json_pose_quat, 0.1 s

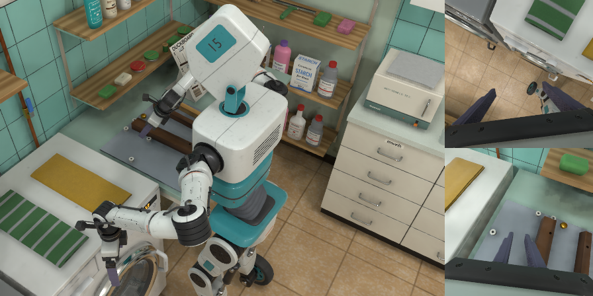R 527 -28 905, 49 15 -86, 30 -95 0, 31. L 150 517 947, 0 0 -100, 64 -76 -1, 128. Base. Camera -519 990 2254, 38 -60 -71, -82 -57 5
{"right": {"position": [0.527, -0.028, 0.905], "rotation": [0.040, -0.952, -0.148, -0.264], "gripper": 0.031}, "left": {"position": [0.150, 0.517, 0.947], "rotation": [0.003, -0.939, -0.343, 0.001], "gripper": 0.128}, "base": [0.000, 0.000, 0.000]}

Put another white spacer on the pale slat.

{"right": {"position": [0.526, 0.018, 0.894], "rotation": [0.055, -0.941, -0.179, -0.283]}, "left": {"position": [0.149, 0.517, 0.947]}}
